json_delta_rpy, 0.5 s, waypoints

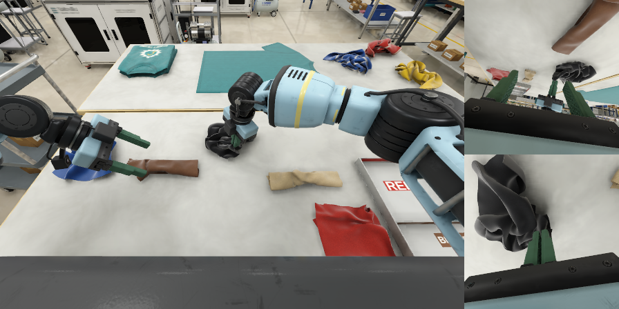R 572 -12 901, 10 11 -99, -81 -56 -14, 3. L 433 224 999, 12 -66 -74, 98 18 0, 80. Base. Head 0 52. Camera 162 0 1358, 62 0 -79, 0 -100 0

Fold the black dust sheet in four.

{"right": {"position": {"x": 3.9, "y": 4.3, "z": 76.7}, "rotation": {"roll": 1.0, "pitch": -1.6, "yaw": 1.0}, "grip": 0.05}, "left": {"position": {"x": 0.0, "y": 0.0, "z": -0.1}, "rotation": {"roll": 0.1, "pitch": 0.1, "yaw": 0.0}}, "head": {"pan": -0.1, "tilt": 0.0}}
